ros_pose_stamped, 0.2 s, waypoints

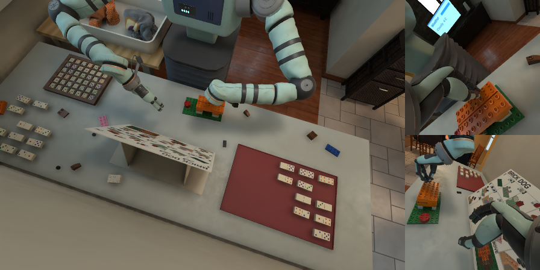R 404 -67 897, -27 15 -95, 52 85 -1, 46, tips 12 10 104, 18 68 105, 4 69 105. L 261 165 834, 1 0 -100, 99 10 1, 0, tips 12 -35 105, 17 -42 105, 4 -41 106. Base. Camera 777 199 1597, -39 -6 -92, -30 95 6
right_pose: {position: {x: 0.4038, y: -0.0674, z: 0.8975}, orientation: {x: -0.267, y: -0.951, z: -0.039, w: 0.153}}
right_gripper: {position: 0.0457}
right_thumb: {thumb_x: 0.0124, thumb_y: 0.0102, thumb_z: 0.1045}
right_index: {index_x: 0.0179, index_y: 0.0683, index_z: 0.1050}
right_middle: {middle_x: 0.0036, middle_y: 0.0687, middle_z: 0.1049}
left_pose: {position: {x: 0.2611, y: 0.1654, z: 0.8335}, orientation: {x: 0.669, y: 0.743, z: 0.004, w: 0.001}}
left_gripper: {position: 0.0000}
left_thumb: {thumb_x: 0.0123, thumb_y: -0.0346, thumb_z: 0.1052}
left_index: {index_x: 0.0171, index_y: -0.0424, index_z: 0.1055}
left_middle: {middle_x: 0.0035, middle_y: -0.0412, middle_z: 0.1055}
base: {forward: 0.0000, left: 0.0000, turn_left: 0.000}

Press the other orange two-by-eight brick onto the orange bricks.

right_pose: {position: {x: 0.4035, y: -0.0672, z: 0.8976}, orientation: {x: -0.267, y: -0.951, z: -0.038, w: 0.152}}
right_gripper: {position: 0.0461}
right_thumb: {thumb_x: 0.0125, thumb_y: 0.0102, thumb_z: 0.1045}
right_index: {index_x: 0.0179, index_y: 0.0684, index_z: 0.1051}
right_middle: {middle_x: 0.0036, middle_y: 0.0689, middle_z: 0.1049}
left_pose: {position: {x: 0.2636, y: 0.1424, z: 0.8313}, orientation: {x: 0.669, y: 0.743, z: 0.003, w: 0.003}}
left_gripper: {position: 0.0005}
left_thumb: {thumb_x: 0.0132, thumb_y: -0.0383, thumb_z: 0.1042}
left_index: {index_x: 0.0172, index_y: -0.0428, index_z: 0.1046}
left_middle: {middle_x: 0.0036, middle_y: -0.0399, middle_z: 0.1046}
